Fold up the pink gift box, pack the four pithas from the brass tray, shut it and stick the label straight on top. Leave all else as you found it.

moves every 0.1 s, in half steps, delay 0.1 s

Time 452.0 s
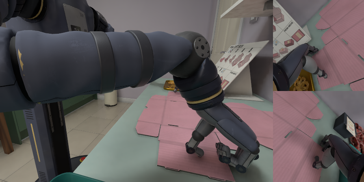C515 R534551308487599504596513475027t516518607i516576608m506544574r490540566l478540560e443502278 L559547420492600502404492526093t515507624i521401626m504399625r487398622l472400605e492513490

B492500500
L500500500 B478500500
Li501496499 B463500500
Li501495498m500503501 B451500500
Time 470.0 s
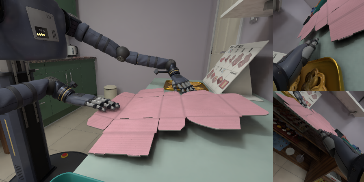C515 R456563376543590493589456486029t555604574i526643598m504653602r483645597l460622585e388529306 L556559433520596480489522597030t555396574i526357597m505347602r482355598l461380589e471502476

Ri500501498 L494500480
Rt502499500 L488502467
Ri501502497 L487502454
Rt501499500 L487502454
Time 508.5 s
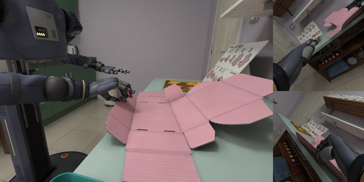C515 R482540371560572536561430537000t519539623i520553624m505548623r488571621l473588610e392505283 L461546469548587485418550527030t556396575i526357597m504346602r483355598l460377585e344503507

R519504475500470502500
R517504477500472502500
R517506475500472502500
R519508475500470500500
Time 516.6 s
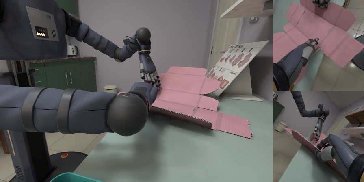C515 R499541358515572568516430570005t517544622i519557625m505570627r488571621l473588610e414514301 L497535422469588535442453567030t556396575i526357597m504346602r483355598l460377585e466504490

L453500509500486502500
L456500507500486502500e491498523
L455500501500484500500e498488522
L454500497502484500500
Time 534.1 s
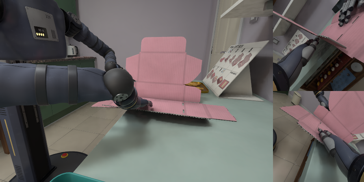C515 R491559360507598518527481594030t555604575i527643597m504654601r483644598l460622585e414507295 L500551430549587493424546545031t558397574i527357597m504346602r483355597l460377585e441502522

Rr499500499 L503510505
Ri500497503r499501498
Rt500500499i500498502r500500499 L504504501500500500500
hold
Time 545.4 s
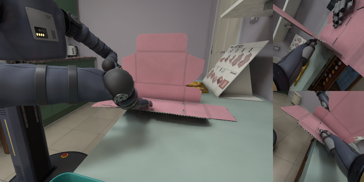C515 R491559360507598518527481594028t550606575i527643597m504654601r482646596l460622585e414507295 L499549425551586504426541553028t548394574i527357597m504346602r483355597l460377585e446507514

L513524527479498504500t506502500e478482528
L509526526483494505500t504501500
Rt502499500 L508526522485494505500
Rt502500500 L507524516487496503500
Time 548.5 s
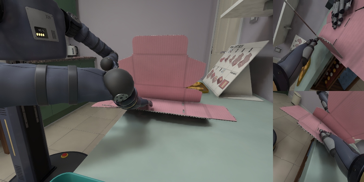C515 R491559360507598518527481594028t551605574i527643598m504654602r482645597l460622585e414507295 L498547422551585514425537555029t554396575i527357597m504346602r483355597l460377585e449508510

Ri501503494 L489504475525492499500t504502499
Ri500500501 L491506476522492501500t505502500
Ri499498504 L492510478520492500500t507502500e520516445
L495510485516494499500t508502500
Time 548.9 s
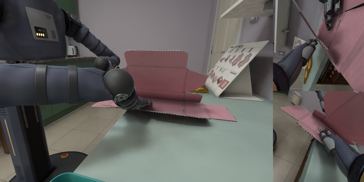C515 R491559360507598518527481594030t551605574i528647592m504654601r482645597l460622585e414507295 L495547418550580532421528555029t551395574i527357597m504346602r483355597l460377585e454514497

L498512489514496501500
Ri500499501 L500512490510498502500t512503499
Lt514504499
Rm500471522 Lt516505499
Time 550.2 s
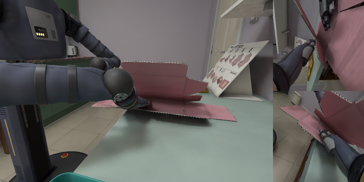C515 R491559360507598518527481594028t551605574i527644596m504654601r482645597l460622585e414507295 L493547416550577540419525554028t548394574i527357597m504346602r483355597l460377585e456516491

hold
Ri500500501 Lt525509498
Ri501500500 Lt524509497
Ri500499501 Lt524510497
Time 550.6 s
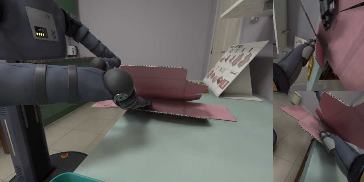C515 R491559360507598518527481594029t551605574i527644596m504654601r482645597l460622585e414506295 L494547416550577540419525553029t551395574i527357597m504346602r483355597l460377585e456516491

hold
Ri500498502m500473522 Lt526512496
Ri500499500
Rt500500501i500499501 Lt526513496
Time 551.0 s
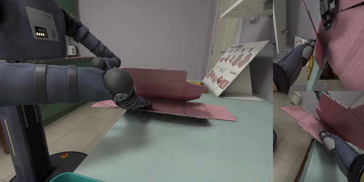C515 R491559360507598518527481594028t551605574i527643598m504654601r482645597l460622585e414506295 L494547416550577540419525553029t553395574i527357597m504346602r483355597l460377585e456516491

Ri500500499
L498512491507504504500t524512497
Ri500500499 Lt523511497
Ri500500498
Ri500500498 Lt524512497
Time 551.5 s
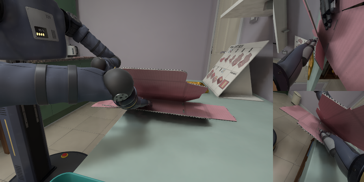C515 R491559360507598518527481594028t551605575i527643598m504654601r482645597l460622585e414506295 L494547417549577540418525552029t554395574i527357597m504346602r483355597l460377585e456516490

Rt500500499i500500498 Lt527514496
Ri501501497 Lt527513496
Ri501502495 Lt527514496
Ri501503495
Ri500503494
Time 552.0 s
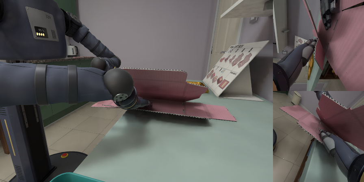C515 R491559360507598518527481594029t551605574i527645595m504654601r482645597l460622585e414506295 L494547417549577540418525552030t555396574i527357597m504346602r483355597l460377585e456516490

Ri500499501m500473522
Ri499498504
Ri499498504
Ri500498503
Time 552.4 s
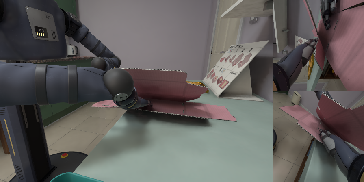C515 R491559360507598518527481594029t551605574i527645595m504654601r482645597l460622585e414506295 L494546417549577540418525552030t555396574i527357597m504346602r483355597l460377585e456516490

hold
Ri500499500
Rt500500501i500499501 Lt525513496
hold
Ri500499502 Lt523512497
Ri500499501 Lt523511497
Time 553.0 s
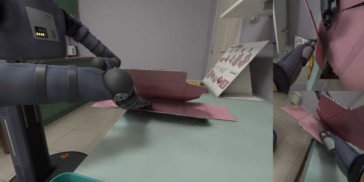C515 R491559360507598518527481594029t551605575i527644596m504654601r482645597l460622585e414506295 L494546417549577540418525552030t555396574i527357597m504346602r483355597l460377585e456516490

Lt522511497
Rt499500500i500499501
Lt522511497
Rt501500499 Lt523511497
Rt501500499
Lt523511497
Ri500499502
Lt522510497
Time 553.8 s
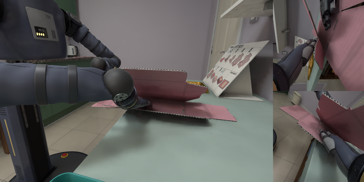C515 R491559360507598518527481594029t551605574i527644596m504654601r482645597l460622585e414506295 L494547416549577540418525552029t554395574i527357597m504346602r483355597l460377585e456516490

hold
Lt522510498
hold
Rt500500501
Lt520509498
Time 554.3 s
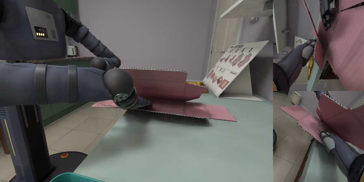C515 R491559360507598518527481594029t551605574i527644597m504654601r482645597l460622585e414506295 L494547416549577540419524553029t553396574i527357597m504346602r483355597l460377585e456516490

Ri500499501 Lt522510498
Lt523510498
Ri500499500 Lt526512497
Ri500499501 Lt525511497
Ri500499499m500473522 Lt524511497
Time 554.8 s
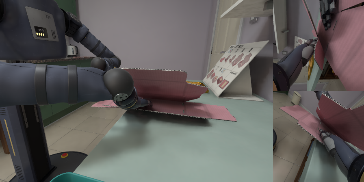C515 R491559360507598518527481594028t551605575i527643598m504654601r482645597l460622585e414506295 L494547416549577540418524552030t554397574i527357597m504346602r483355597l460377585e456516490

Rt501500500i500500499 Lt520508498
Ri500500498
Rt502499499i500501497 Lt519508499
Rt500500499i500501496
Rt501499499i500502495 Lt519508499
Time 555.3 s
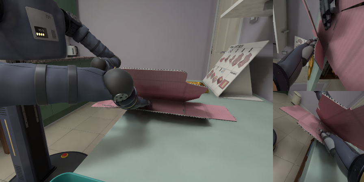C515 R491559360507598518527481594029t553605575i527643597m504654601r482645597l460622585e414506295 L494547416549577540418524552030t554396574i527357597m504346602r483355597l460377585e456516490

Ri500502495 Lt523510498
Ri500500499 Lt519508498
Rt503499500i500498503m500472523 Lt521510498
Ri500498504 Lt518508498
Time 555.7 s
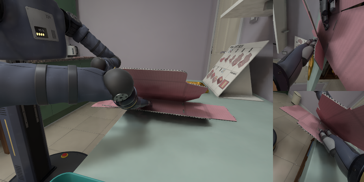C515 R491559360507598518527481594031t553604574i527645592m504654601r482645597l460622585e414506295 L494547416549577540419524553029t553396574i527357597m504346602r483355597l460377585e456516490

Rt498501501i500498504
Rt500500501 Lt518508498
Rt499500500m500471523
Rt498501500i500500501
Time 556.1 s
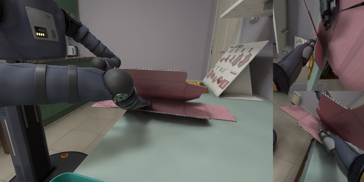C515 R491559360507598518527481594030t554604574i527644596m505654601r482645597l460622585e414506295 L494547416549577541418524553029t552395574i527357597m504346602r483355597l460377585e456516490

Rt498501500 Lt519509498
Ri500499501
Rt497501500i500497503m500470523
Rt498500500 Lt520510498
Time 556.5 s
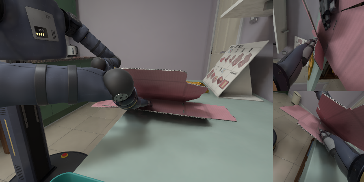C515 R491559360507598518527481594029t552605574i527644596m505654601r482645597l460622585e414506295 L494547416549577541418524553028t552395574i527357597m504346602r483355597l460377585e456516490

Rt499500500i500499501 Lt521510498
Rt501499500
Rt501500500m499471522 Lt521510498
Lt522510498
Lt523511498
Lt521510498
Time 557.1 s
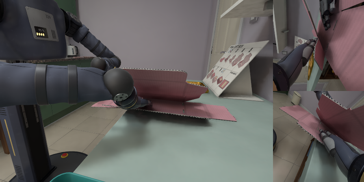C515 R491559360507598518527481594028t551605574i527644597m504654602r482645597l460622585e414506295 L494547416549577541418524552029t553395574i527357597m504346602r483355597l460377585e456516490

Lt523511498
Rt499500500
Rm500472522 Lt524511497
Rt499500500
Rt499501500 Lt524511497
Rt499501500i501499501
hold
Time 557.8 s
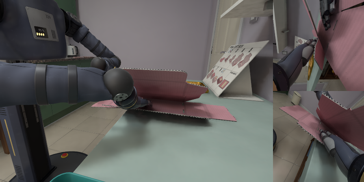C515 R491559360507598518527481594028t550605574i527644597m504654602r482645597l460622585e414506295 L494547416549577540419525552030t554396574i527357597m504346602r483355597l460377585e456516490

Rt499500499
hold
Rt501499500
Rt505498500
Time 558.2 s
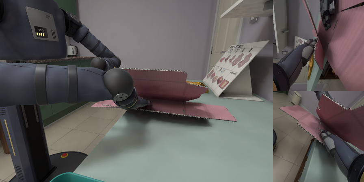C515 R491559360507598518527481594027t549606574i527643597m504654602r482645597l460622585e414506295 L494547416549577540418525552030t554396574i527357597m504346602r483355597l460377585e456516490

Rm500473522 Lt523511498
Rt503499500 Lt522511498
hold
Ri500499501
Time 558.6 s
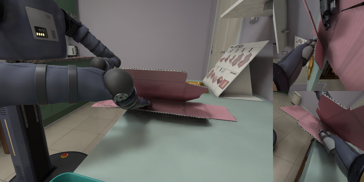C515 R491559360507598518527481594029t553604574i527644597m505654601r482645597l460622585e414506295 L494547416549577540419525552030t554396574i527357597m504346602r483355597l460377585e456516490

hold
Rt499500500
Lt523511497
Rm499472523 Lt521510497
hold
Rt502499501m499471523 Lt522511497
Rt501500501
Rt502499500i499499502
Rt499501500 Lt521510497
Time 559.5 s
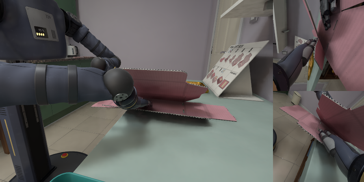C515 R491559360507598518527481594030t554604575i527644596m504654601r482645597l460622585e414506295 L494547416549577540418525552029t554395574i527357597m504346602r483355597l460377585e456516490

Rt497501500i500498502
Rt498501500i500498502
Rt498501500i500498502 Lt522511497
Rt498501500i500499501
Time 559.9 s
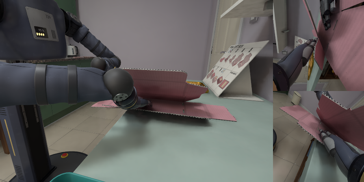C515 R491559360507598518527481594029t552605575i526644597m504654601r482645597l460622585e414506295 L494547416549577540418525552029t554395574i527357597m504346602r483355597l460377585e456516490

Rt499500500m500471522
Lt521510498
Rt501499499 Lt520510498
Rt501500500
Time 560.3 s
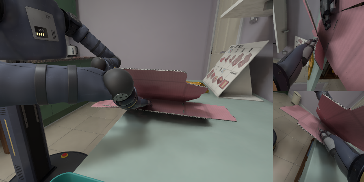C515 R491559360507598518527481594028t550605574i526643597m504654601r482645597l460622585e414506295 L494547416549577540418525552029t554395574i527357597m504346602r483355597l460377585e456516490

Rt500501500 Lt522510498
Rt499501500 Lt520510498
Rt500499500
Rt498500500 Lt521510498
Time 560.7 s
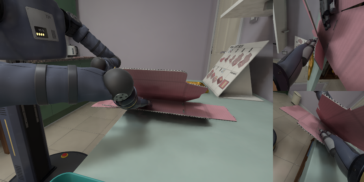C515 R491559360507598518527481594028t551606574i527643597m504654601r482645597l460622585e414506295 L494547416549577540418525552029t553395574i527357597m504346602r483355597l460377585e456516490

Rt502499500m500472522 Lt520510498
Rt503499500 Lt521510498
Lt518508498
Rt501500500m500473522 Lt517508499
Ri501499502
Rt499500500 Lt519509498
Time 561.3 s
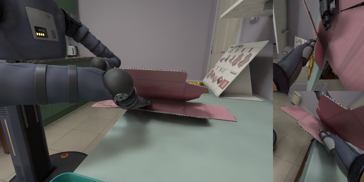C515 R491559360507598518527481594029t553605574i527644597m504654601r482645597l460622585e414506295 L494547416549577540419524553029t552395574i527357597m504346602r483355597l460377585e456516490

Rt498500500i501498502 Lt518508498
Ri500498502 Lt517508498
Rt497501500i500499500 Lt520509498
Rt498501500i500499501
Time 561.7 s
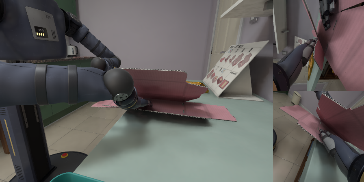C515 R491559360507598518527481594029t551605574i527644597m505654601r482645597l460622585e414506295 L494547416549577540419524553028t552395574i527357597m504346602r483355597l460377585e456516490

Ri500498501 Lt521510498
Ri500498502 Lt519509498
Lt517508499
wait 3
Ri500497503m500472523 Lt516508498
Ri500497504
Ri500498503 Lt517508498
Lt515507499
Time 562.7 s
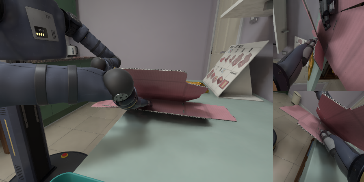C515 R491559360507598518527481594028t549606574i527643597m504654601r482645597l460622585e414506295 L494547416549577541419524553029t552395574i527357597m504346602r483355597l460377585e456516490

Rt501500500i499498503m500471522
Lt514507499
Ri499498502 Lt513506499
Rt502499500i500498502m500471522
Rt502499500i500499500
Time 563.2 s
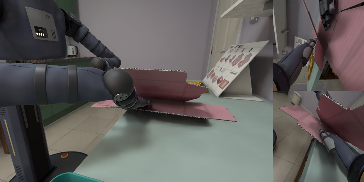C515 R491559360507598518527481594028t550606574i527643598m504654601r482645597l460622585e414506295 L494547416549577541419524553028t552395574i527357597m504346602r483355597l460377585e456516490

Rt502499500i500498501m500472522
Rt500500499
Rt499500500i500498502 Lt513506499
Rt498501500i499497503
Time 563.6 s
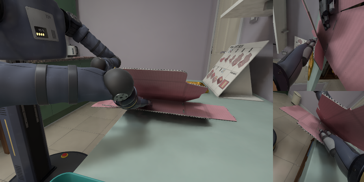C515 R491559360507598518527481594028t551605574i527643597m504654602r482645597l460622585e414506295 L494547416549577541419524553028t551395574i527357597m504346602r483355597l460377585e456516490

Rm500473522
Rt498501500i499497504
hold
Rt500499500i500497504 Lt512506499
Rt500499500i500499502
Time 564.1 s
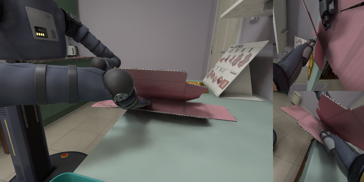C515 R491559360507598518527481594027t550606574i526643597m504654601r482645597l460622585e414506295 L494547416549577541419524553028t551395574i527357597m504346602r483355597l460377585e456516490

hold
Rt500501500
Rt500501500i500499501 Lt513506499
hold
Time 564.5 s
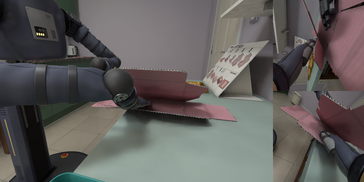C515 R491559360507598518527481594028t550606574i527644597m504654601r482645597l460622585e414506295 L494547416549577541418524553029t552395574i527357597m504346602r483355597l460377585e456516490

Rt501499500 Lt511505500
Ri500499500
Rm500472523 Lt510505500
Rt502499501i500498502m500471523
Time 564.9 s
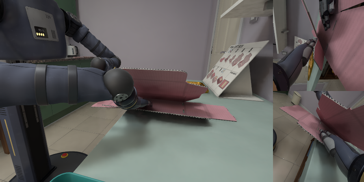C515 R491559360507598518527481594029t550605574i527644596m504654601r482645597l460622585e414506295 L494547416549577541419524553028t551394575i527357597m504346602r483355597l460377585e456516490

Rt501500501 Lt514506499
Rt500500501 Lt514506499
Rt499500500 Lt510505499
Lt511505499
